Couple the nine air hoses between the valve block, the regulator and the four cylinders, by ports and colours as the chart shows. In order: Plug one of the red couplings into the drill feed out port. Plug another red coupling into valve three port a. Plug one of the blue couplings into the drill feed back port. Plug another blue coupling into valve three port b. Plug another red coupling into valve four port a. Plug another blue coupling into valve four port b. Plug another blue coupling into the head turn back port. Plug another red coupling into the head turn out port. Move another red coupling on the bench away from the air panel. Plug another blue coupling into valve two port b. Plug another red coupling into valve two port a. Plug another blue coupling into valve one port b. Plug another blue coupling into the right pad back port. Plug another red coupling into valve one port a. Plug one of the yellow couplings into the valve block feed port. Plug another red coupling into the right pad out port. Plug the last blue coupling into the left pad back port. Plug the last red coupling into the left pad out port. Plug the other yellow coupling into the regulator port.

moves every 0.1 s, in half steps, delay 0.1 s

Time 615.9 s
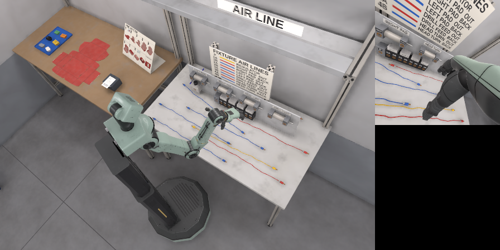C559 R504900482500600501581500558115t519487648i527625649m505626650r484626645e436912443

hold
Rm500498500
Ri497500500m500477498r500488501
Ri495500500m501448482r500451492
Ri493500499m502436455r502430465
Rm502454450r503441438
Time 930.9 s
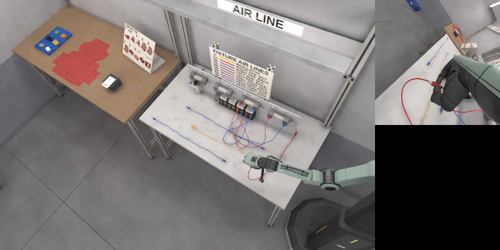C559 R531939421512598515418501558000t523541628i525566631m508554576r487552567e632902379

R476560535482502515500
R480560538481504518500
R485556543479506520500
R492556548477508520500
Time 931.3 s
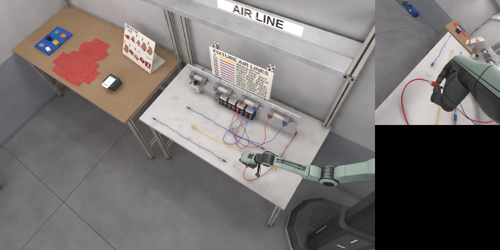C559 R525953427501600500420501560000t523541628i525566631m508554576r487552567e632901385

R497556551477508522500
R500558547479508522500
R501560540479508520500
R501558528483506517500
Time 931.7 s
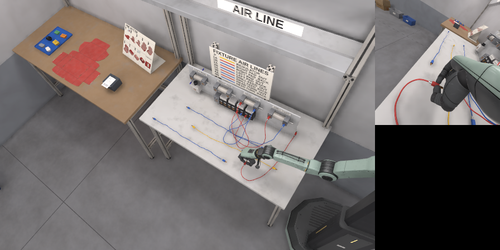C559 R524966436487598483424501565000t523541628i525566631m508554576r487552567e634900393

R501554518488506514500
R500540512493504509500
R501526508497504507500
R501514504
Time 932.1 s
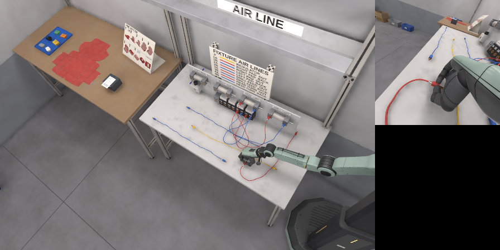C559 R524977440478594474426501567000t523541628i525566631m508554576r487552567e633898397

Rt502507497i502491495
Rt501504499i501494497
hold
R502498498
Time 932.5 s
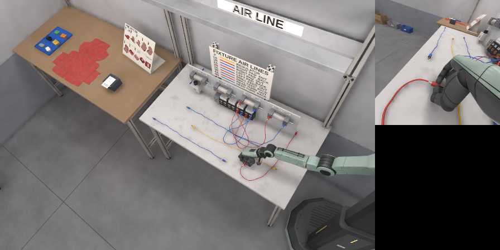C559 R524978440476594475427500568000t523540629i525566631m508554576r487552567e633897397

R503488493502498498500
R502476487505498495500
R503460479511496492500
R505448473514494489500t501506498i501494496
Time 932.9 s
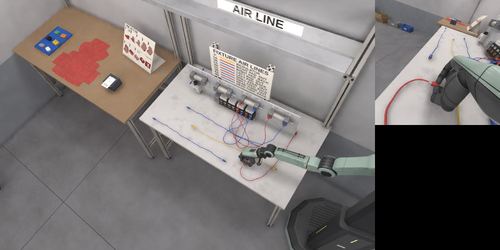C559 R524974438479595477426500567001t523540629i525566631m508554576r487552567e635900393

R508436466516492485500t501507497i501493495
R512428465517492483500t502508497i502492495
R519426468519492482500t502509496i502491494
R525426471520494484500t502510496i502490494
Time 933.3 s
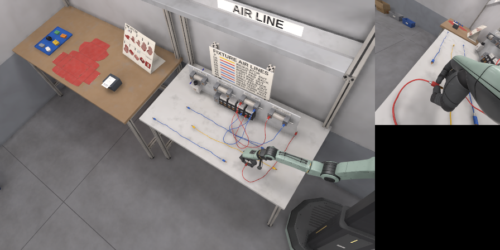C559 R527960432490599489422499563000t523540629i525566631m508554576r487552567e638904386

R530426473520496484500t501511495i502488493
R534428474517496483500
R538430473517496483500
R541432477518498485500t502511495
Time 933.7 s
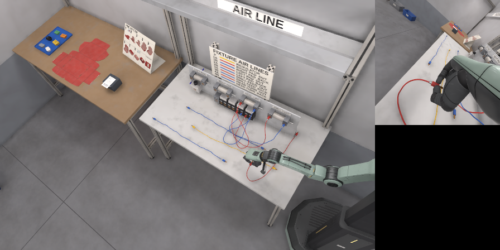C559 R535944426501600504420499560000t523541628i525566631m508554576r487552567e640907381

R543432476518498485500
R543434478518498485500
R543434478518498485500
R545434478519498482500
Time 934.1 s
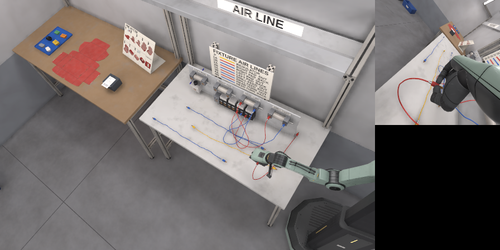C559 R545929422511598518420498559000t523541628i525566631m508554576r487552567e641908376

R545434480519498482500
R544436482518498485500
R544434484518498485500
R544434484519498482500
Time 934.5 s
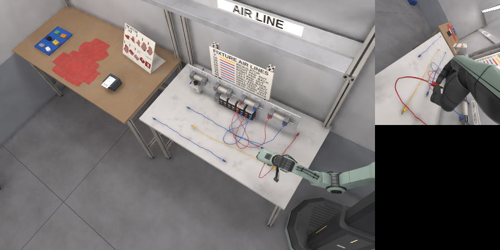C559 R555914418520593532418498558000t523541628i525565631m508554576r487552567e640908372

R542434485519500482500
R543432489517500483500
R541432493518502485500
R542432495520504484500
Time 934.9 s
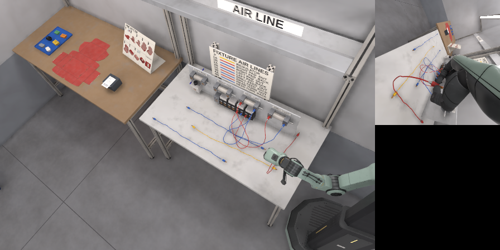C559 R566899416530585544418499557000t523541628i525565631m508554576r487552567e637906369

R542432497519504482500
R542432499517504483500
R545434502518504485500
R543434505518504485500
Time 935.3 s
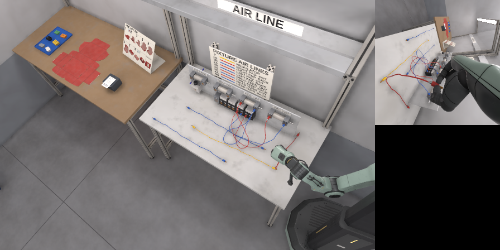C559 R576883416539574554420499559000t523541628i525565631m508554576r487552567e632904366

R546432506518504485500
R546432508520504484500
R546434510520504484500
R545436513518504485500
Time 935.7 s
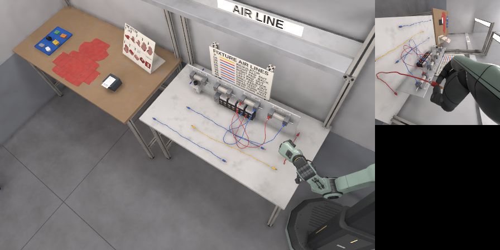C559 R586868417548562562421499561000t523541628i525565631m508554576r487552567e629902364

R541444513516504487500
R535452512514504487500
R526462510510502490500
R517474507509502494500
